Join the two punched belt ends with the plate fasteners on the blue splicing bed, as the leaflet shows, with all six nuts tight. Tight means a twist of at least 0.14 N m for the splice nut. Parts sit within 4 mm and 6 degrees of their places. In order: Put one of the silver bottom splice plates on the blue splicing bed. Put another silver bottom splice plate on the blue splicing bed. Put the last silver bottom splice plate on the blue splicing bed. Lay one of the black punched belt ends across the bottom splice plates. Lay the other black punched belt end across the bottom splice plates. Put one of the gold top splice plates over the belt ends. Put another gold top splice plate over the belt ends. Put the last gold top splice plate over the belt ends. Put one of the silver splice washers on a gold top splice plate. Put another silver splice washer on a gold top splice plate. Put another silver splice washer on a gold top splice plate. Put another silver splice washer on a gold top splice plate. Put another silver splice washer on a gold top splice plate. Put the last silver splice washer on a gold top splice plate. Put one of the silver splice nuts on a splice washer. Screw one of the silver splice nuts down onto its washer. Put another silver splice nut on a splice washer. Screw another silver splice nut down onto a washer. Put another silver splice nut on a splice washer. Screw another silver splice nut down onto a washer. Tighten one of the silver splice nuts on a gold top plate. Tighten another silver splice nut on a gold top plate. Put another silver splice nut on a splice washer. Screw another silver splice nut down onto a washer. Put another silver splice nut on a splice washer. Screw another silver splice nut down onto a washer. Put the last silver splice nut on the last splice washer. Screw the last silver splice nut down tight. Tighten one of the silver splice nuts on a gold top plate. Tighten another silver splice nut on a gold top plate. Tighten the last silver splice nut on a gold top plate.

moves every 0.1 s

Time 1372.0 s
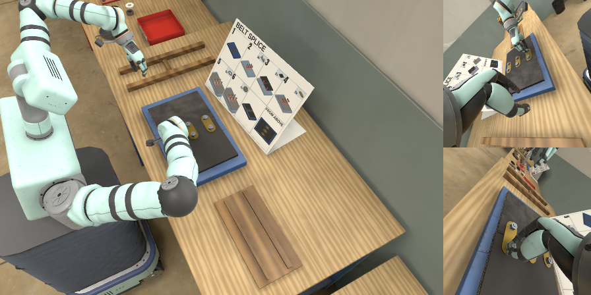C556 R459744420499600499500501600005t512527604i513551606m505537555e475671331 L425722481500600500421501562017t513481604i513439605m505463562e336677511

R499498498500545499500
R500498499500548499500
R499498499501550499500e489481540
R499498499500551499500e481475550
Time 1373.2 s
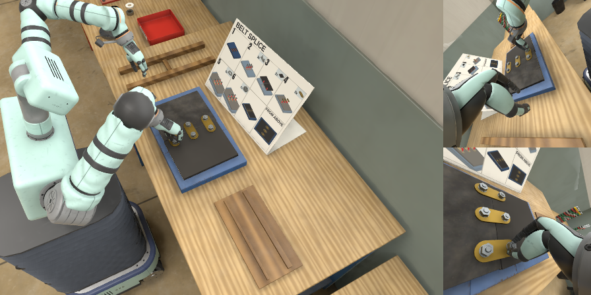C556 R459744420500600500595500467005t512527604i513552606m505537554e449650374 L425722481500600500421501562017t513481604i513439605m505463562e336678511

Rt503510497m500501499
hold
Rt502505499i501493498
Rt500501500i500499500m500499501
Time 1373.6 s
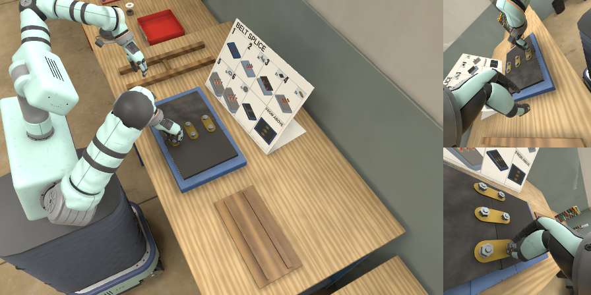C556 R459744420500600500594500467007t512526604i513553606m505538553e449650374 L425722481500600500421501562017t513481604i513439605m505463562e336678511

Rt499499500i500501500m500499501
Rt500499500i500501500
Rt500498500i500502500
Rt500497500i500502500
Rt500492500i500508499m500500502
Ri500507499m500500504
Ri500505499m500500505
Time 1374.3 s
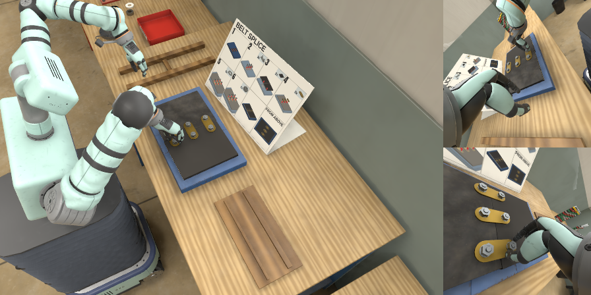C556 R459744420500600500594500467016t512520604i513560605m505537555e449650374 L425722481500600500421501562017t513481604i513439605m505463562e336678511

Ri500501500m500500505
R500499499500495500500m500500505
R500499498500484500500
R499499498500470500500t501500500
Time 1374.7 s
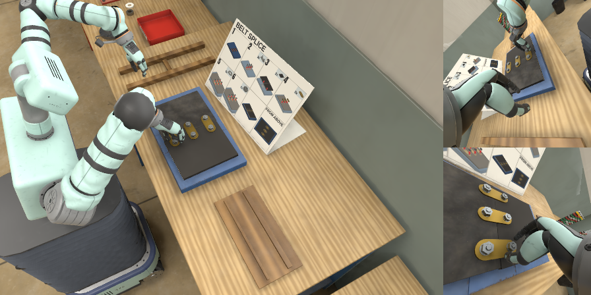C556 R459744420500600500598500478019t512518604i513561605m505537561e451650372 L425722481501600499421501562017t513481604i513439605m505463562e336678511

R499499498501458501500
R500499498501451501500
R500499498501449500500
R499499498501449500500
